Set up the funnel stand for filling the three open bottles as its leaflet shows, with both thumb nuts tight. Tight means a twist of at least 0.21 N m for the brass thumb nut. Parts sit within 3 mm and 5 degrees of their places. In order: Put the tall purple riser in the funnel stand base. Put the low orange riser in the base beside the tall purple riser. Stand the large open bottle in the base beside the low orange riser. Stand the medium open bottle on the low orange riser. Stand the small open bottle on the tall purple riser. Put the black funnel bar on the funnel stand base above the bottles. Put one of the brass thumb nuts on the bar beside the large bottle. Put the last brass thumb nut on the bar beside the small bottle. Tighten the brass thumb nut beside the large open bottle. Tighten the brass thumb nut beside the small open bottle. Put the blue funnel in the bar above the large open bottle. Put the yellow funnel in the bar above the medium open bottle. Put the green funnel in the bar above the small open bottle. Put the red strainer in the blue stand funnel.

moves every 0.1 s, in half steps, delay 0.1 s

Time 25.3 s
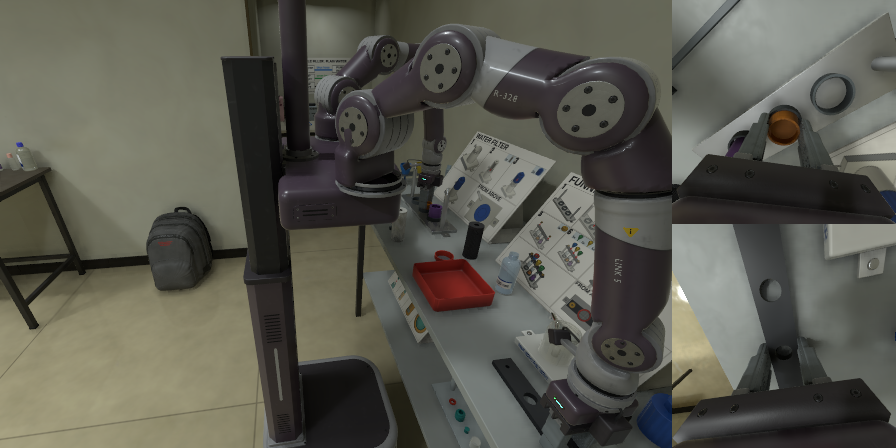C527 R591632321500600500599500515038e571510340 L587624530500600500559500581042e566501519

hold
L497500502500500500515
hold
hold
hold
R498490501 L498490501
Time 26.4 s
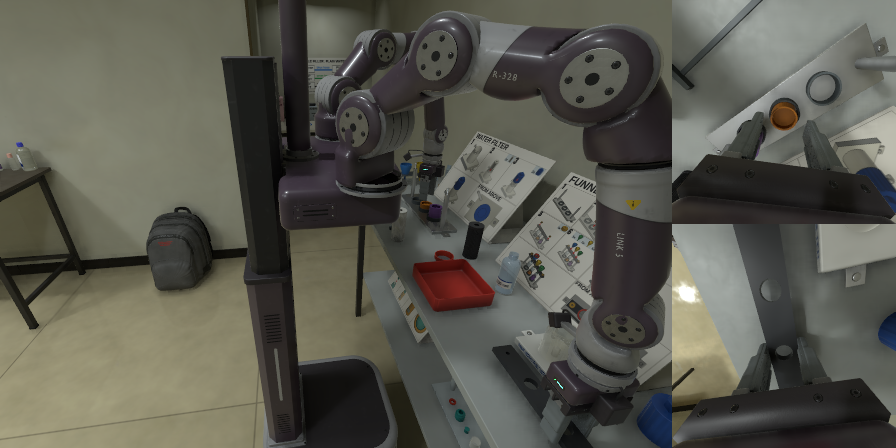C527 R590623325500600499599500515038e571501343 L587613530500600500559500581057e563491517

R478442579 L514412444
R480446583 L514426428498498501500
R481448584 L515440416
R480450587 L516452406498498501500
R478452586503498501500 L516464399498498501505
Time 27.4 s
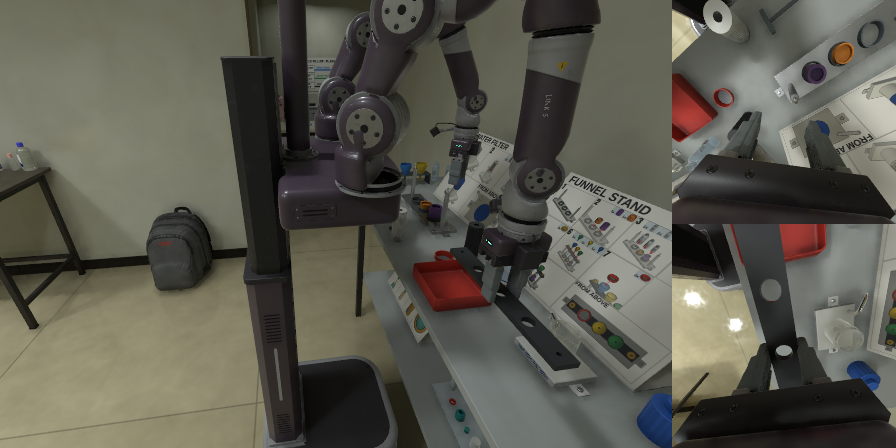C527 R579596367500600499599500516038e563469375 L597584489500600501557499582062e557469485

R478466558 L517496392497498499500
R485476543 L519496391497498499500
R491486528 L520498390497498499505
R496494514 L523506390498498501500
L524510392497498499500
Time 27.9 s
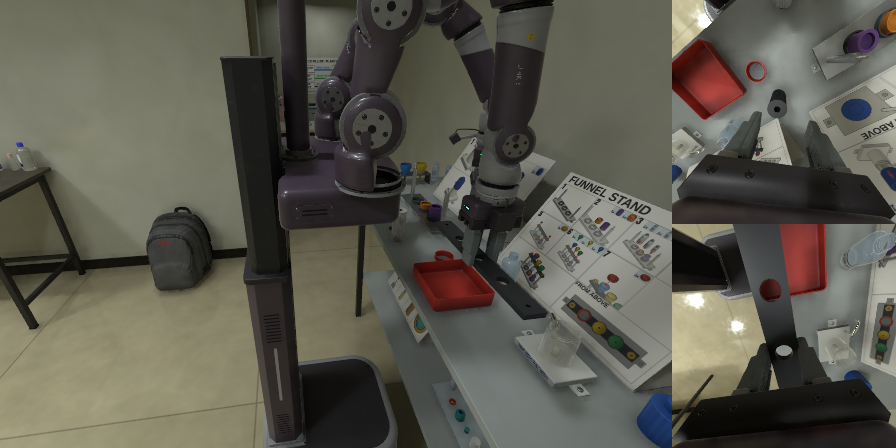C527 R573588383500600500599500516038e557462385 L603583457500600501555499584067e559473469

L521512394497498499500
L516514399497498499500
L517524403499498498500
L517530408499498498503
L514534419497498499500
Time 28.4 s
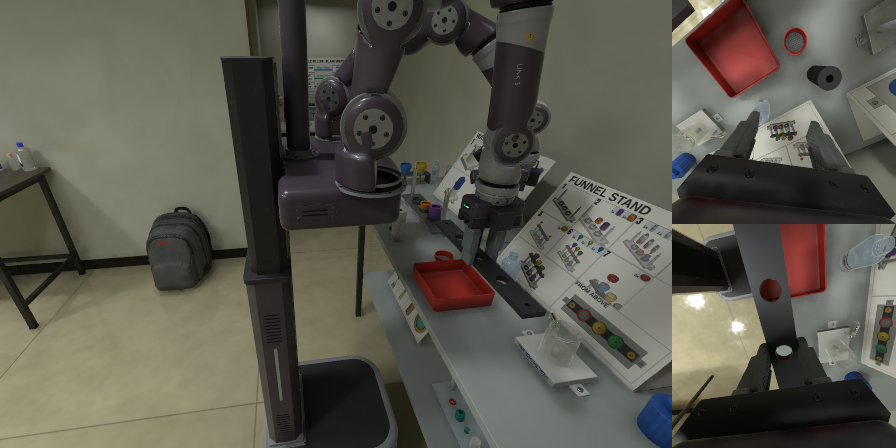C527 R574588383500600500599500516038e557462386 L608586432499600501553500585067e563484453

L510534437497498499497
L505532465
L501526486
hold
hold
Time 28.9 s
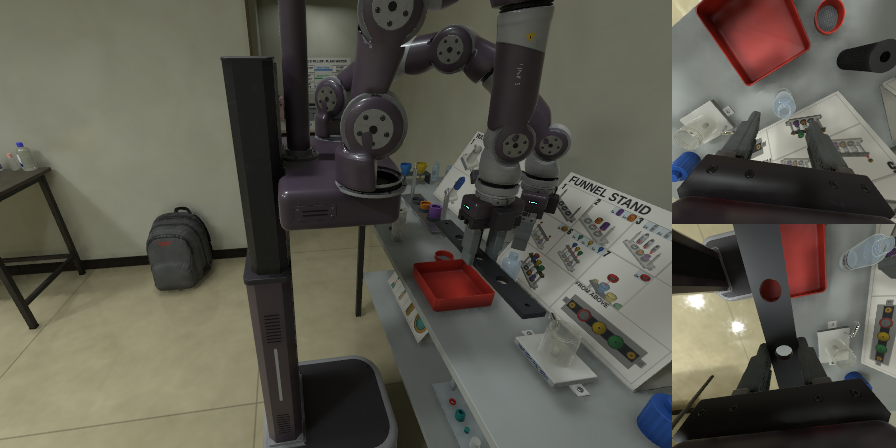C527 R574588383500600500599500516038e557462386 L612596415499600501552500586064e566496444

hold
hold
hold
L498520504
L496542505
L494550506
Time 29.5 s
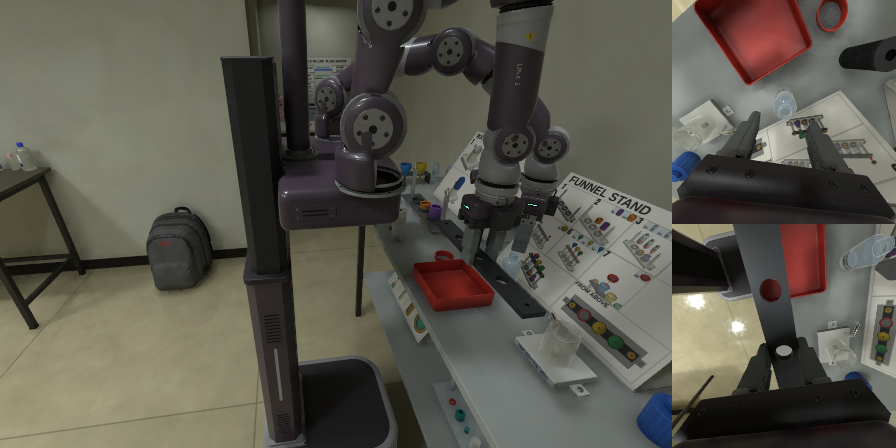C527 R573588383500600500599500516038e557462386 L612598415500600500552500586064e566497444

L493546504
L493546504
L496544505
L498536504
L498526501
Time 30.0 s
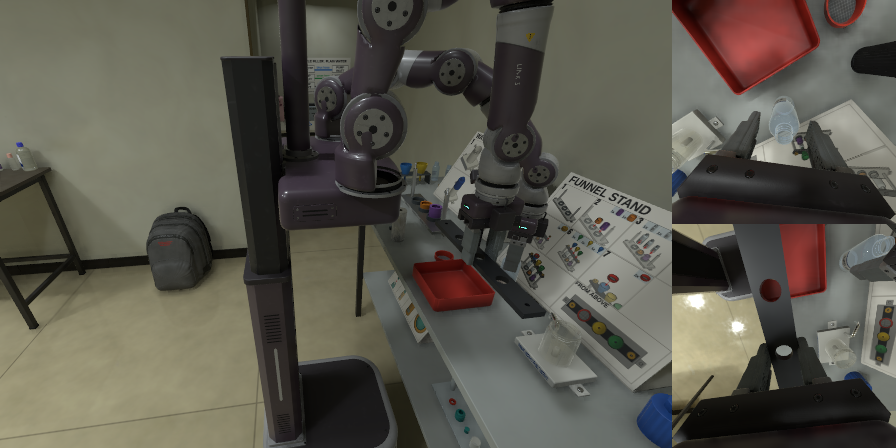C527 R573588383500600500599500516038e557462386 L611612416499600500552500586064e568507443

L497514499
hold
hold
L498498501499500498484
hold
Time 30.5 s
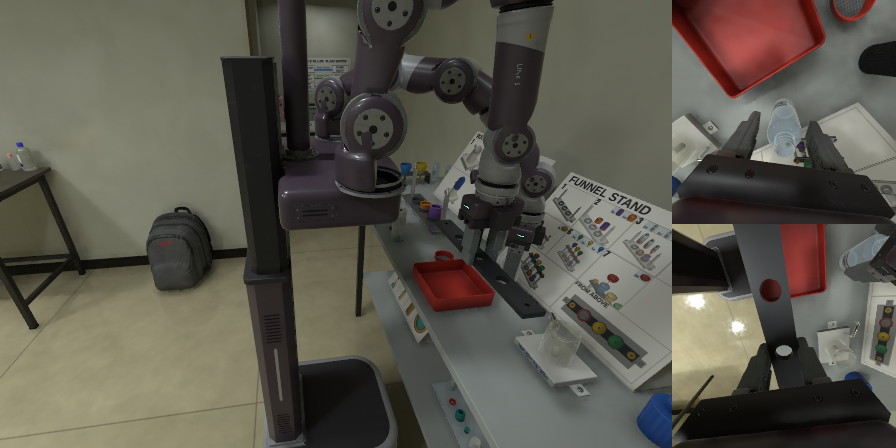C527 R573588383500600500599500516038e557462386 L611616415500600500552500586064e569510442

L499498503
hold
L498498501500500500483
hold
hold
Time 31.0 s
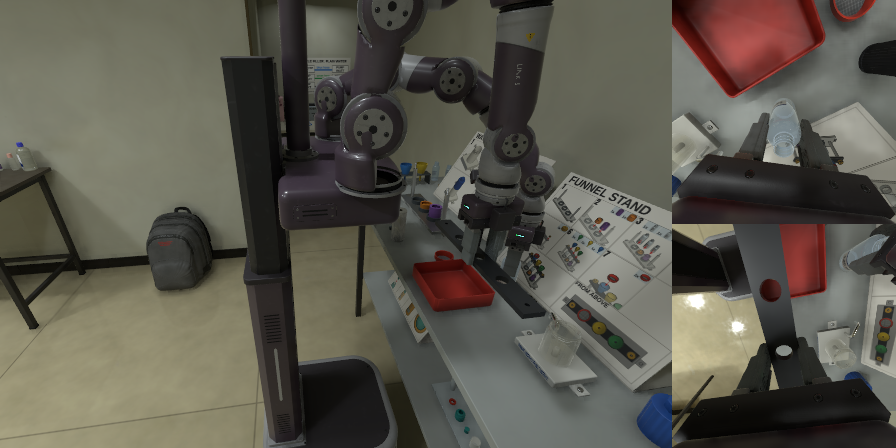C527 R574588383500600500599500516038e557462386 L611616416500600500552500586041e569510443

hold
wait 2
L498474501
L498444504
L495416512
R497496506 L490402524
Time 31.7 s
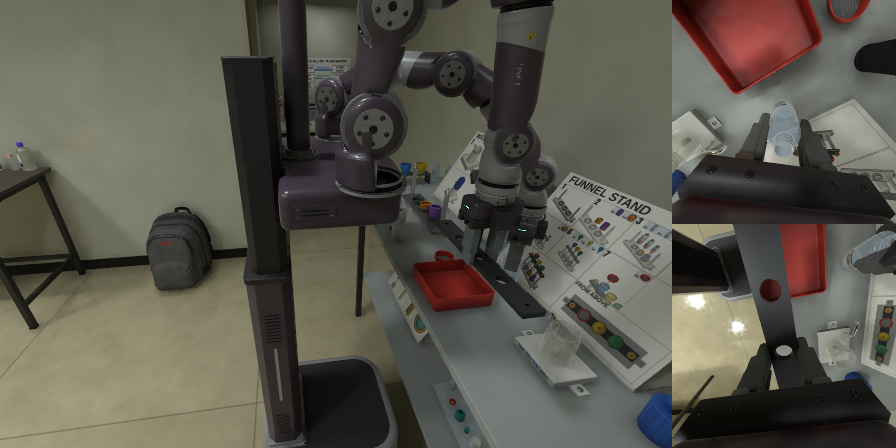C527 R574588383500600500599500516038e557462386 L611610415501600500552500586040e568505443

R497496527 L488404544
R498494554 L487414562501502502500
R503494583 L486426581
R505494603 L483434592
R505494610 L480440599501502502500
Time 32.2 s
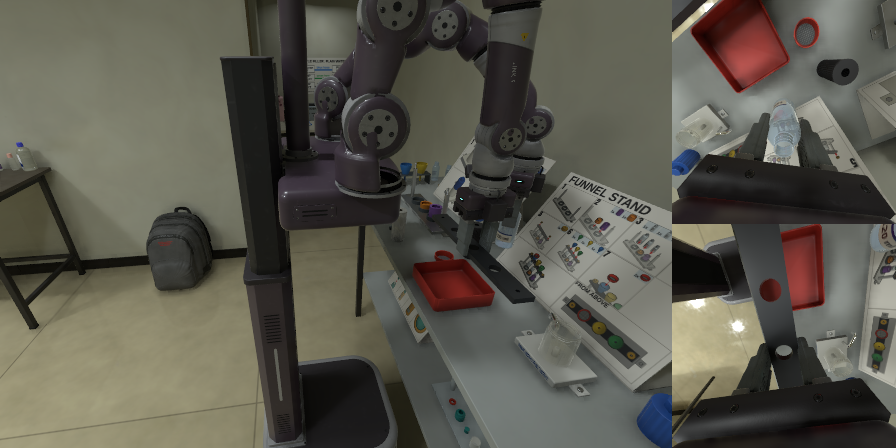C527 R574587394500600499599500516038e557462393 L609587429501600499552500585040e562483453

R503496611502498499500 L479446601
R504500604 L478456604503502501500
R504504592 L477464605
R503502567 L473474607504502502500
R501498543 L474480609503504501500
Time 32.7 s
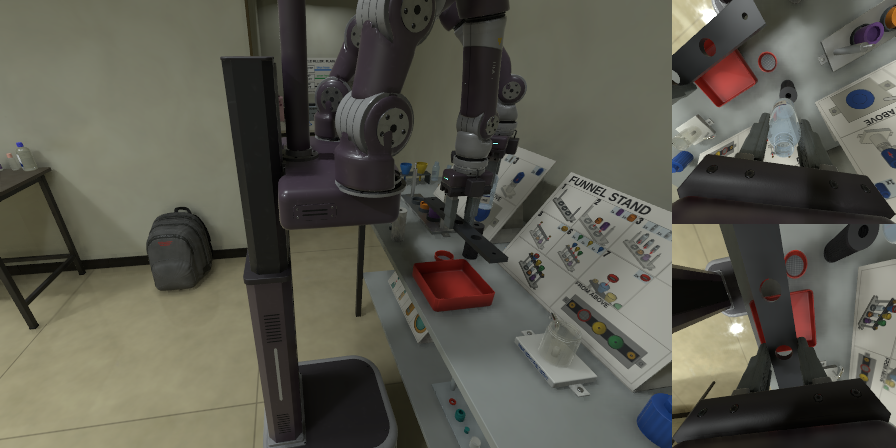C527 R575587421500600499599500517038e556464411 L603574456501600499554500584040e555468470

R499498519 L476484608
R498498505 L476488608
L476494608503502501500
L475500611
L478502611503502501500
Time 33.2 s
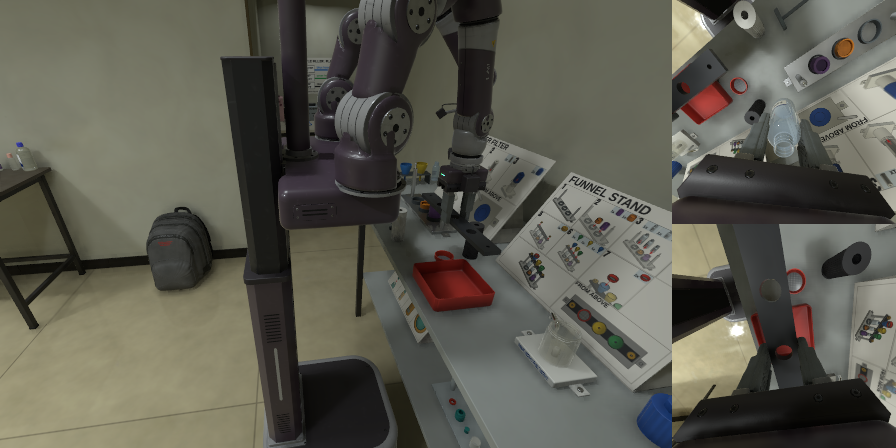C527 R576588427500600500599500517038e556465414 L597570485501600499555500583040e549462485

L479504613
L480512610503502501500
L478520607503504501500
L477530602
L477538602
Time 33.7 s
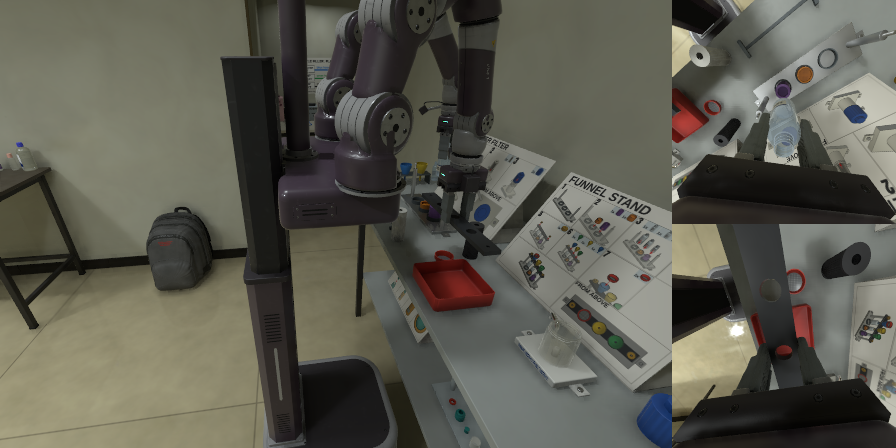C527 R576588427500600500599500517038e556465414 L592572512500600499557501582040e548464500

L478548600503502501500
L480558594
L482570586
L482578574
L485582550503502498500
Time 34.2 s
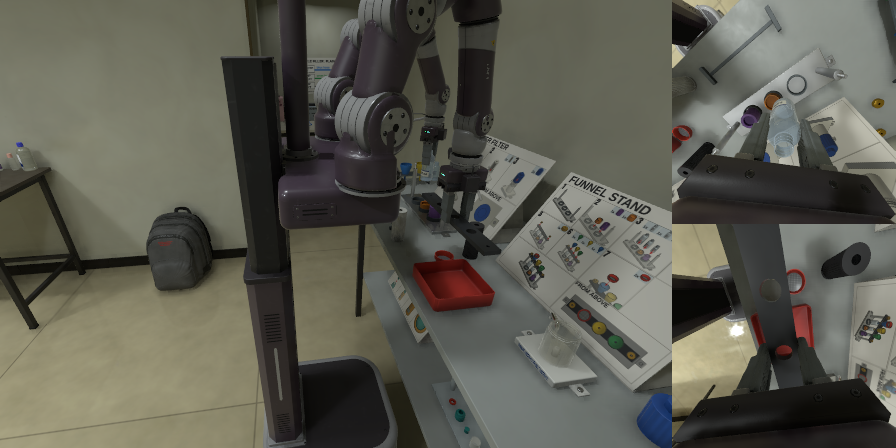C527 R576588427500600500599500517038e556465414 L587588541500600499558501581040e552475517

L486580528
L491562512
L495542503
L497520499
hold
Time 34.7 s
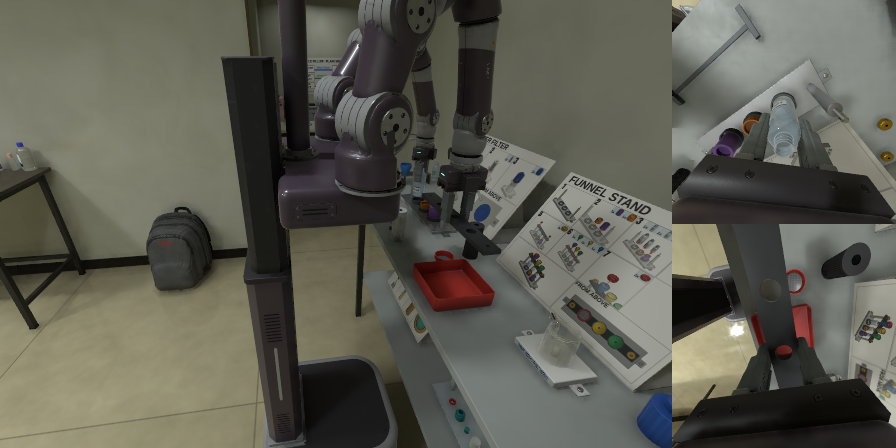C527 R576588427500600500599500517038e556465414 L584606549500600500559500581040e556489526

hold
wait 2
R498498497 L498498497
R499498494
hold
hold
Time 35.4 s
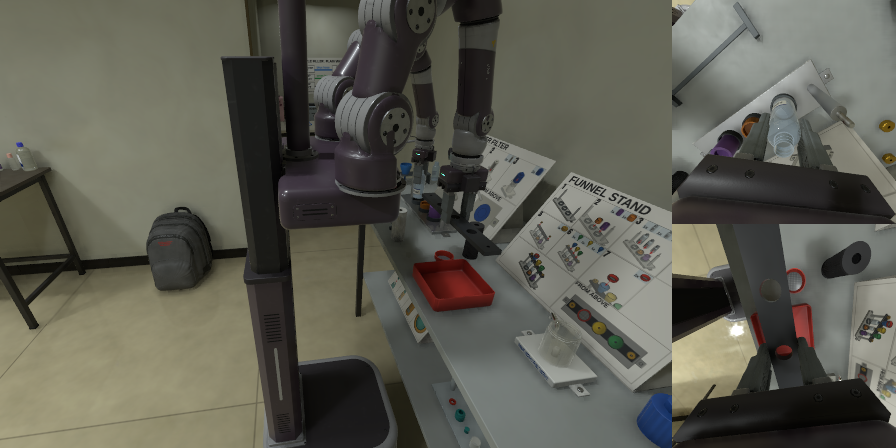C527 R576588427500600500599500517038e556465414 L584607549500600500559500581040e556490526

hold
hold
L502500496
L506502494
L503506494
L500508496
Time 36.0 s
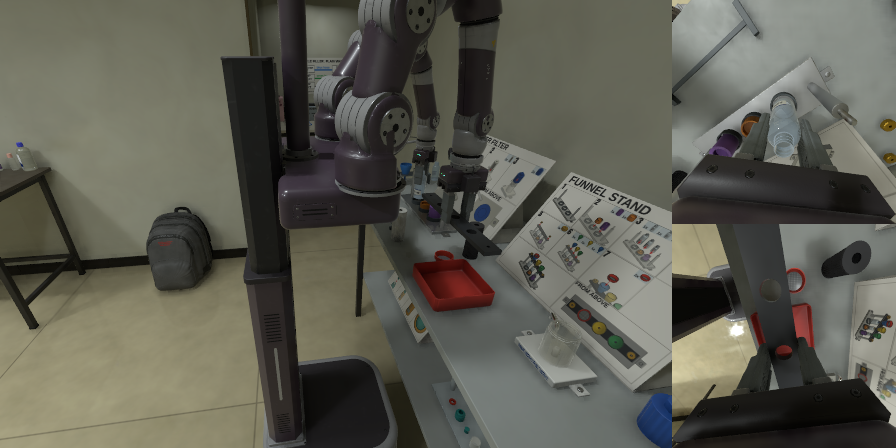C527 R576588427500600500599500517038e556464414 L585608548500600500559500581040e557490526

L498508497500500500500
L498506497
L499506498
L499508498
L499508498
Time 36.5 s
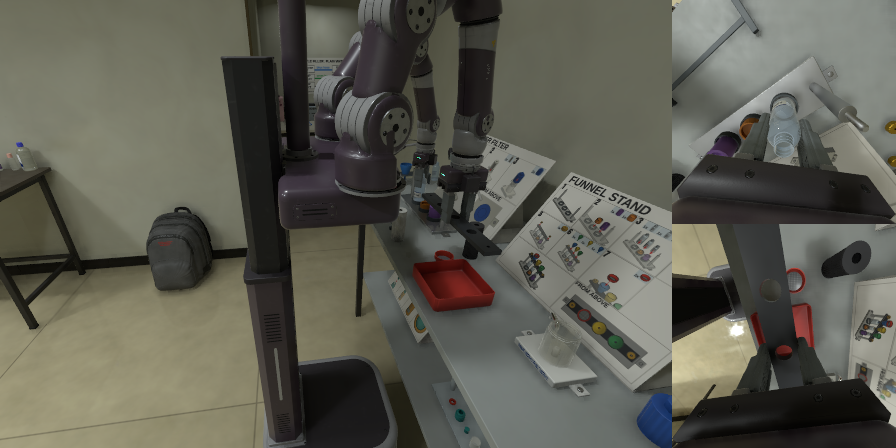C527 R576588427500600500599500517038e556464414 L585610548500600500559500581040e558493526

L501506497
L501506497
L499506498
L499504498
hold
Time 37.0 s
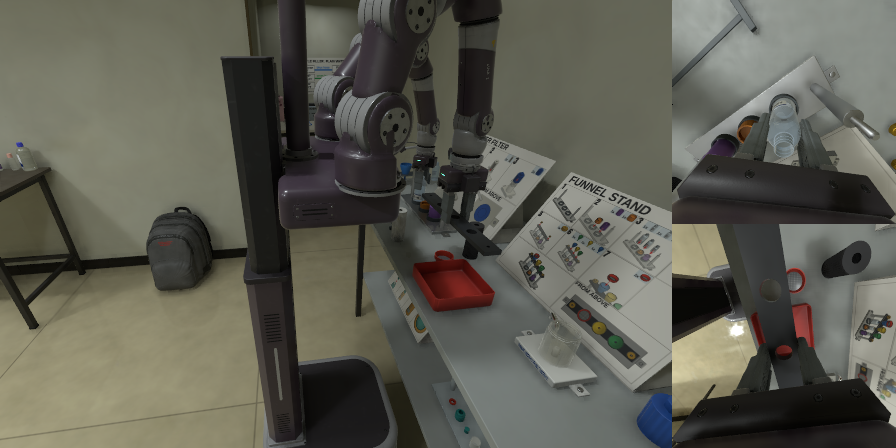C527 R576588427500600500599500517038e556464414 L585613548500600500559500581040e558495527

hold
L499498498
hold
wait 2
L499498498500500500516
hold
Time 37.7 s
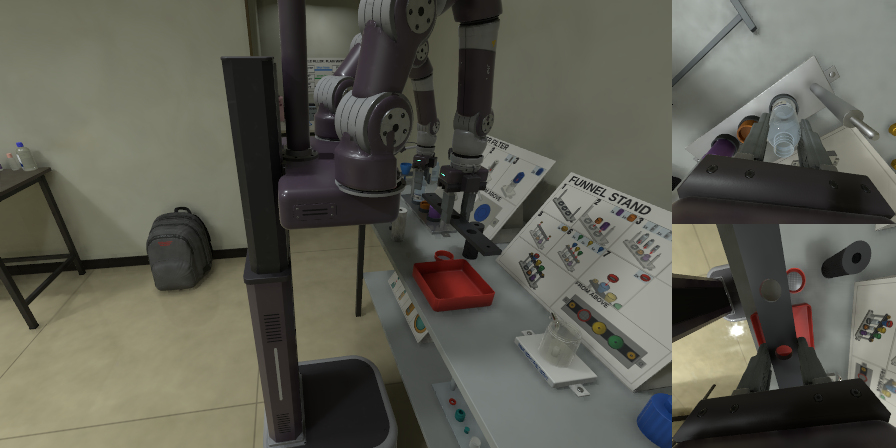C527 R576588427500600500599500517038e556465414 L585613548500600500559500581040e558495527

hold
hold
L498490497
L499472494
L498450492
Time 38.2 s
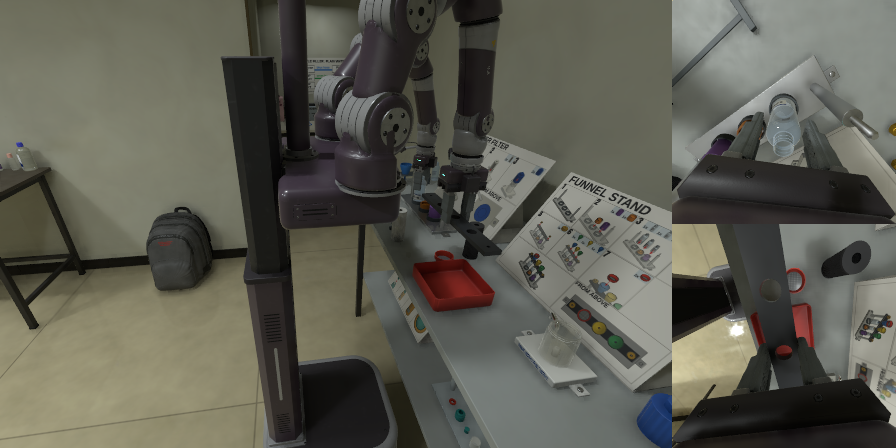C527 R576588427500600500599500517038e556464414 L586613548500600500559500581056e558494527

L498432492500498500500
L502430487500492500500
L515444478500482500500
L525460467500474500500
L530474460498468501500
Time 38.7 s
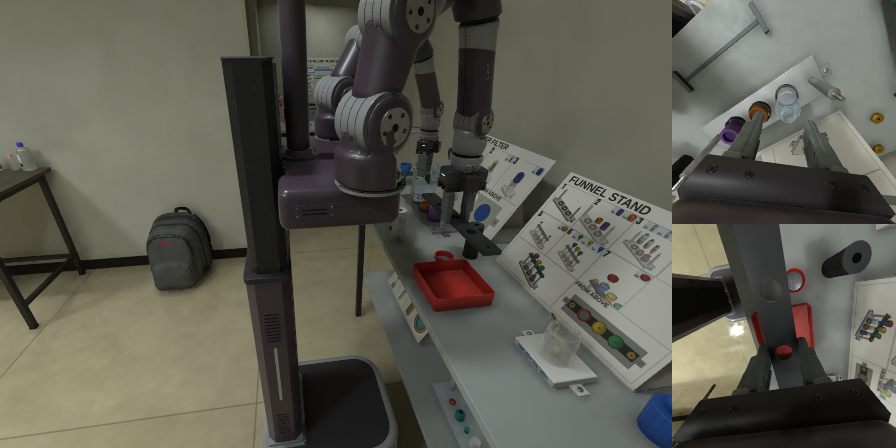C527 R576588427500600500599500517038e556465414 L587597545500600500553500585056e555482521

L533480456498466501500
L534486455500466500500
R497498499 L535488453500466500500
L535492453500466500500
L534494455499466498504
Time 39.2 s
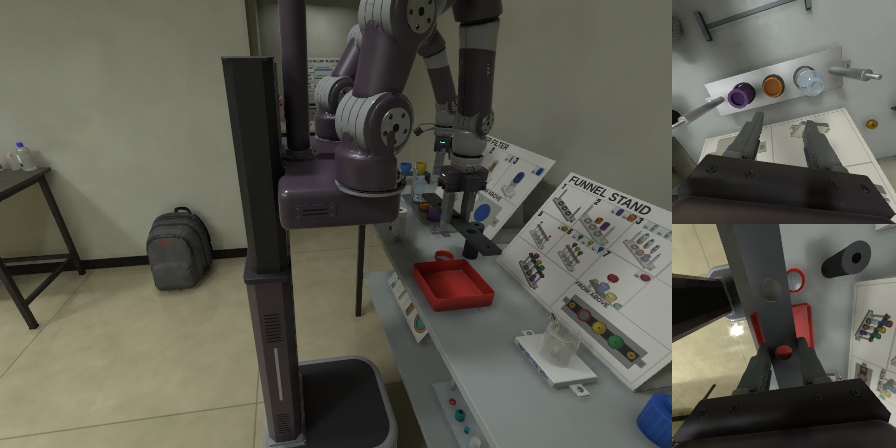C527 R576588427500600500599500517038e556465414 L597592534499600500524500597056e559480513

L533496456499466498500
L532496459499468498497
L528498461500472500500
L521498468500476500500
L513498479499482498500
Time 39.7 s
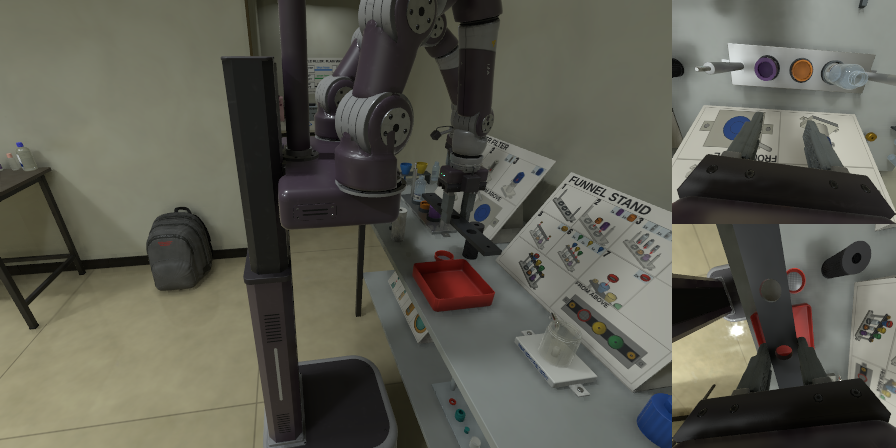C527 R576588427500600500599500517038e556465414 L606592523500600501493499600057e563482506

L508496486499490498500
hold
hold
hold
B500501500
B502507500
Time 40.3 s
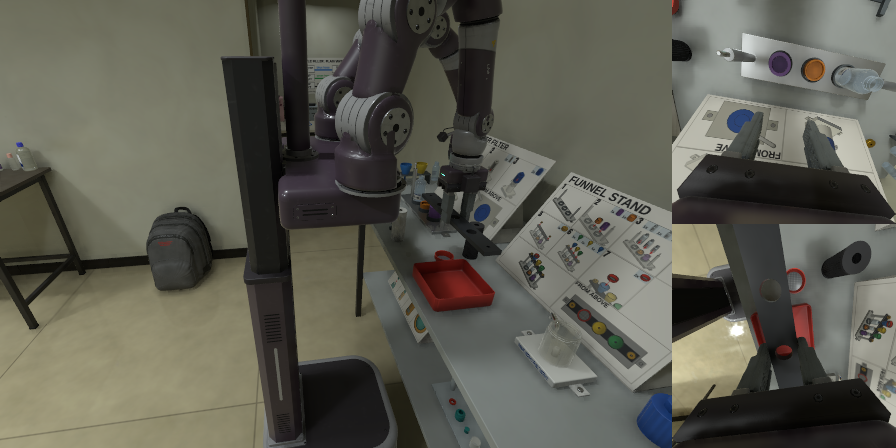C527 R576588427500600500599500517038e556465414 L608592519500600500484500599057e565482504

B505516500
L500500504 B507525500
B509533500
B512542500
B514549500
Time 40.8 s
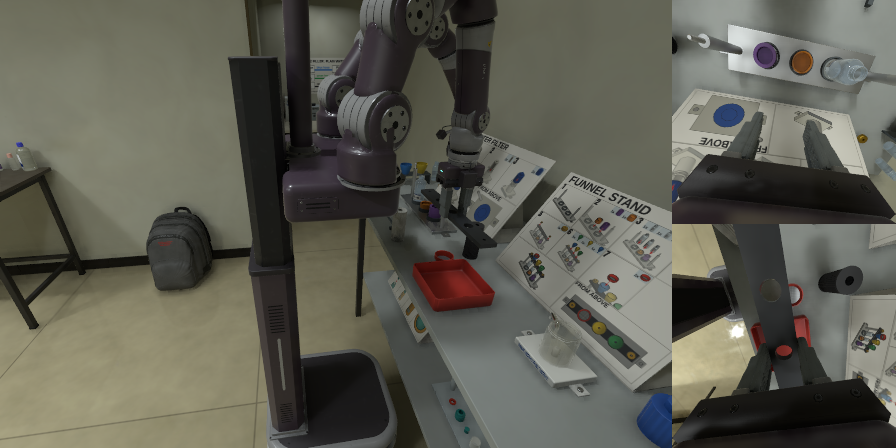C527 R577588437500600500599500517038e557465425 L610591529500600500485500599057e566482515

R498498501 B515554499
B517559499
B518563500
B518565500
B519566500
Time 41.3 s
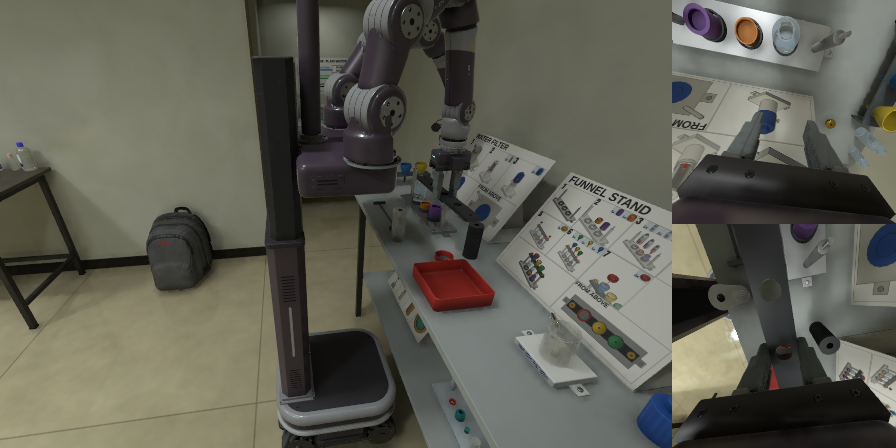C527 R581588468500600500599500517038e561465456 L614591561500600500485500599057e570482546

B519565500
B518563499
L498498497 B517560499
B516556500
B514551500
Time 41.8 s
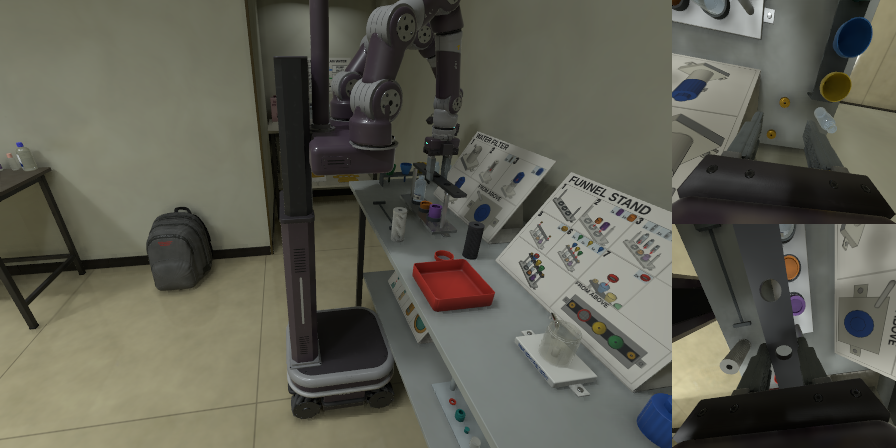C527 R585588505500600500599500516038e565465492 L618592597500600500485500599057e574482582

B512544500
B510536500
B508527500
B506519500
B503510500
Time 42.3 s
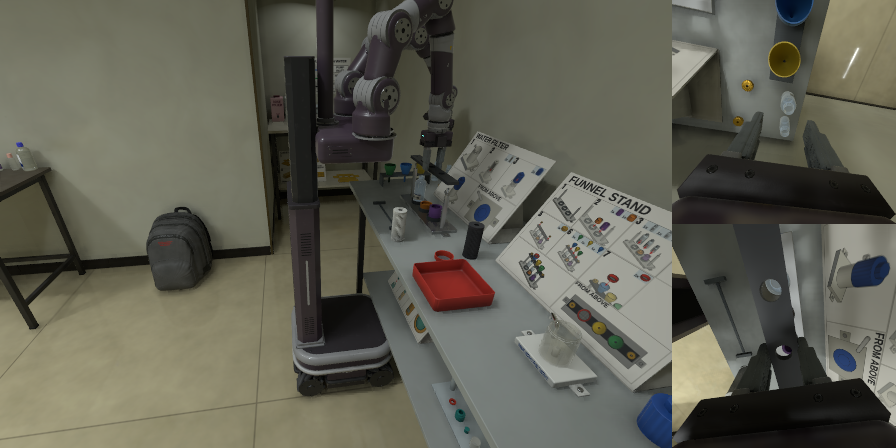C527 R588588528500600499599500516038e568464515 L621592621500600500485500599057e577482605

hold
hold
hold
hold
hold
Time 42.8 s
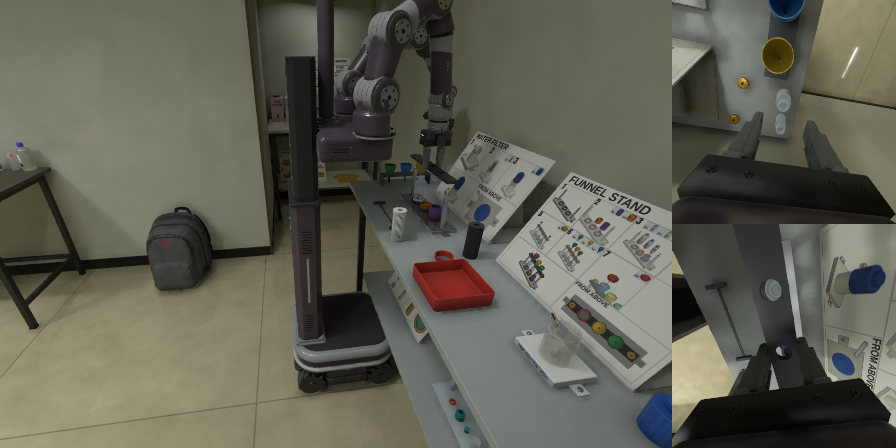C527 R588588530500600500599500516038e568465518 L621591622500600500485500599057e577482608

hold
hold
hold
L497520495
L498546492
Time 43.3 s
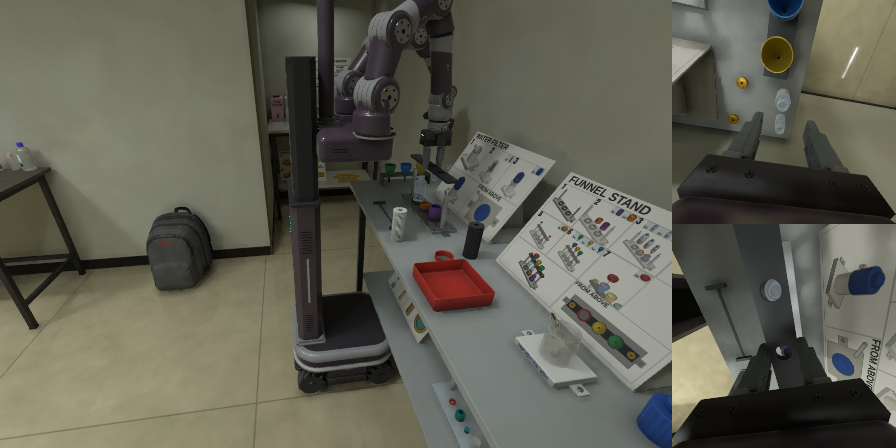C527 R588588530500600500599500516038e568465518 L621592623500600500485500599057e577482608

L501566490
L504574491
L501568493
L498554497
L497546499
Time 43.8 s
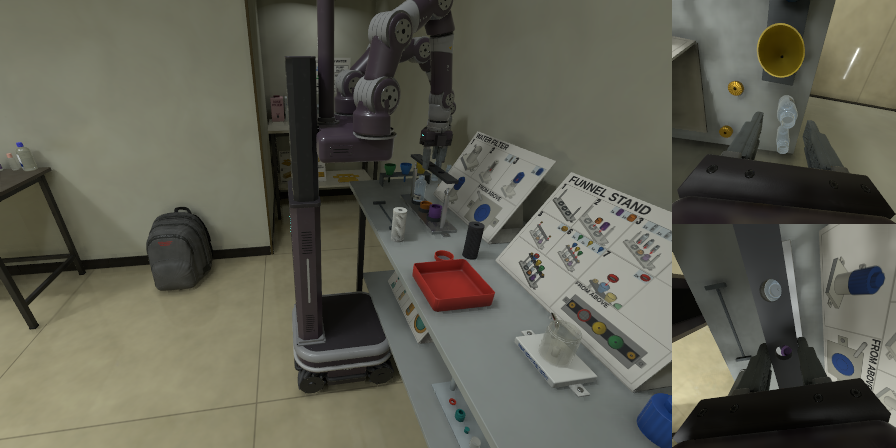C527 R588588530500600500599500516038e568465518 L622609621499600500485500599057e583494609

L496544500
L498536501
L499526498
L499512498
hold
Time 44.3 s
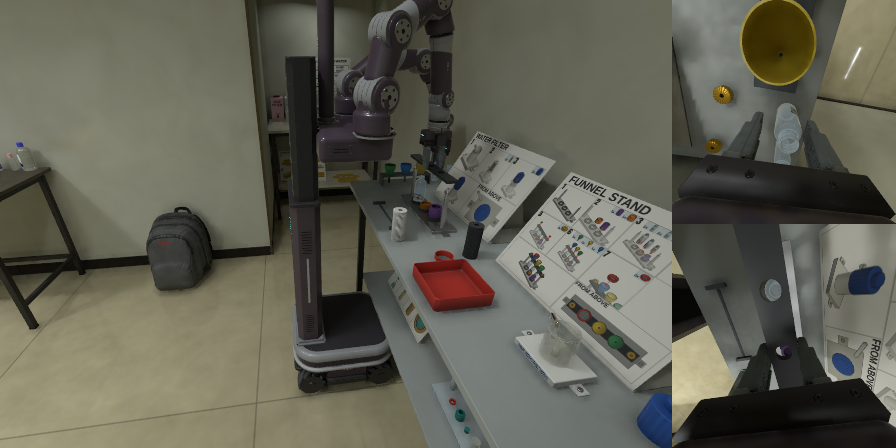C527 R588588530500600500599500516038e568465518 L622619621500600500485500599057e586504610

hold
L497498499500502500484
hold
hold
hold
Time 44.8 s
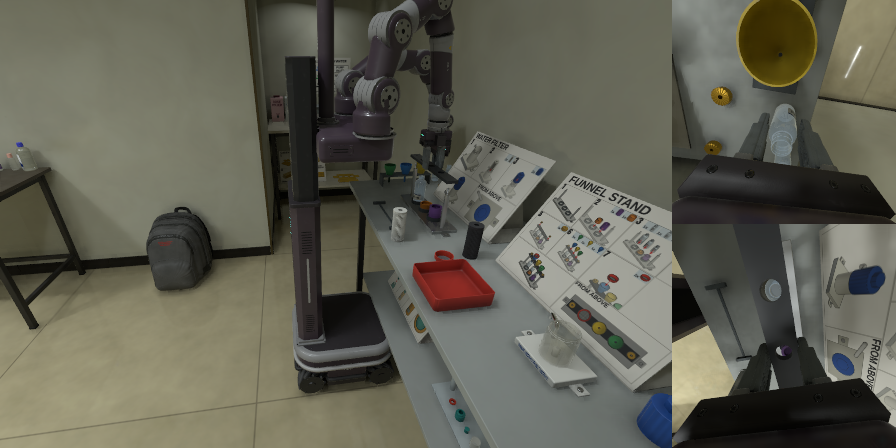C527 R588588530500600500599500516038e568465518 L622620621500600500486500599041e586504610

L497498499500498500483
hold
hold
L499498498
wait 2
R523494496 L499474498
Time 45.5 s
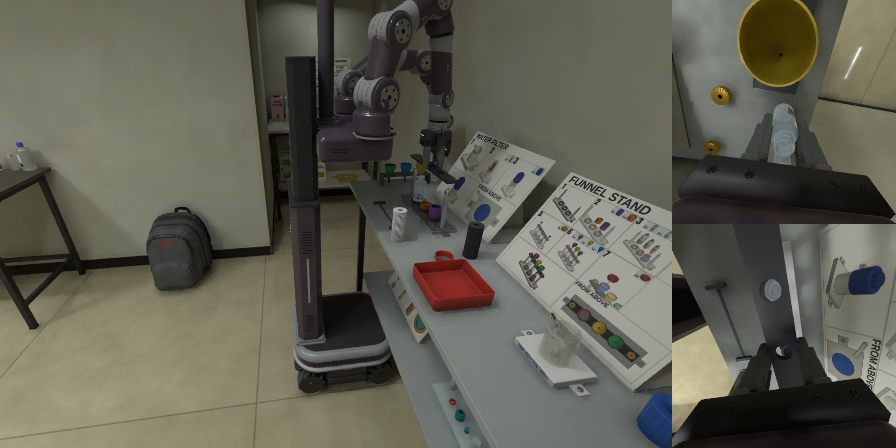C527 R588588530500600500599500516038e568465518 L622621621500600500485500599032e586504610

R553490493 L499448494
R581488489 L494432485
R600486485 L487426473
R605484482 L478424448
R604482480 L469428428
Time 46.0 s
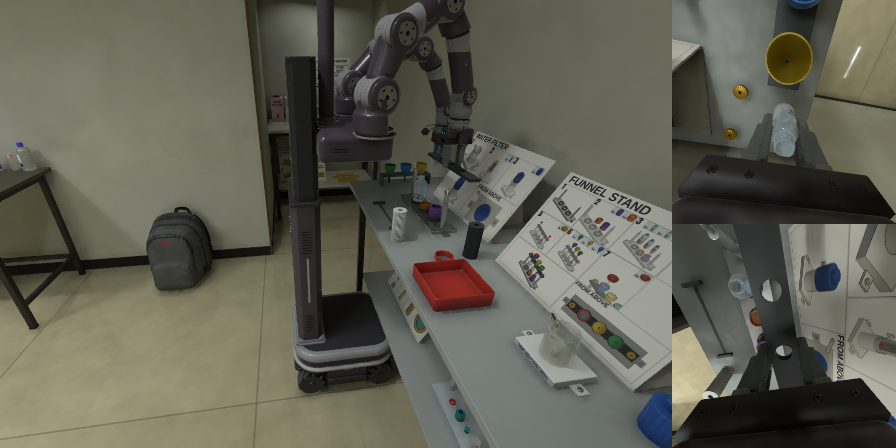C527 R605586528499600500599501516038e575467515 L621607618500600500485500599032e582492607

R597480484 L464436417
R585482488 L462446413
R565488493 L463452411498502501500
R543492494 L464454408
R520494498 L462458404
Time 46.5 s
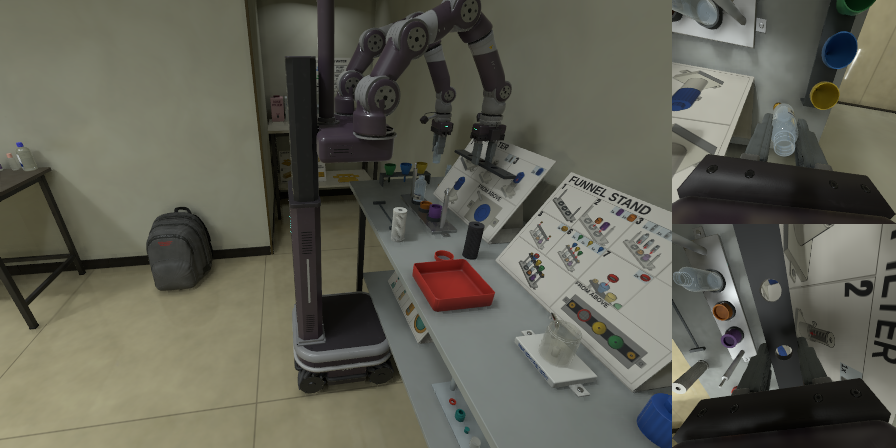C527 R630582525499600500599501516038e585472511 L611590594501600501485499599032e574475593

R504494500 L463462402
L463466402
L462470400
L460478401
L458488402
